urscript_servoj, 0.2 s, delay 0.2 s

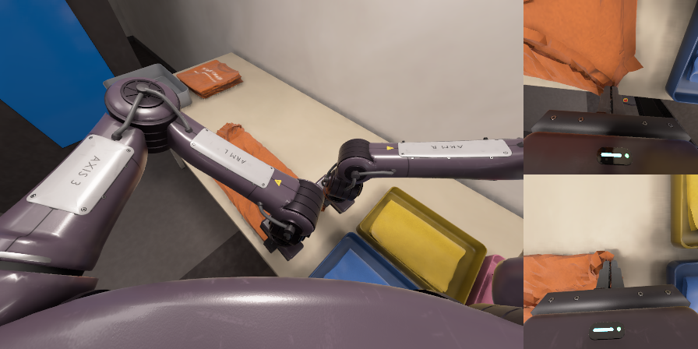R joints 96 49 -120 122 -68 -28 31, 424 -225 74, 29 -13 -95, -76 -63 -14, 2. L joints 93 -5 -111 112 -74 -8 156, 278 -44 77, 8 6 -100, -76 -64 -10, 2. Torso joints 754. Base. Head 0 55. Camera 128 -2 653, 57 0 -82, 0 -100 0
servoj([1.6699, 0.8634, -2.0891, 2.1209, -1.1792, -0.4971, 0.5376]) # right
rq_move(250) # right
servoj([1.6258, -0.0884, -1.9371, 1.9614, -1.2966, -0.1335, 2.7305]) # left
rq_move(250) # left
set_torso([0.754])
set_base([0.000, 0.000, 0.0000])
set_head([-0.0003, 0.9608])

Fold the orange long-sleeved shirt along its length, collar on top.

servoj([1.7574, 0.8323, -2.0585, 2.1623, -1.3047, -0.4084, 0.6236]) # right
rq_move(255) # right
servoj([1.7678, -0.0967, -1.9053, 2.0244, -1.2642, -0.0125, 2.7889]) # left
rq_move(253) # left
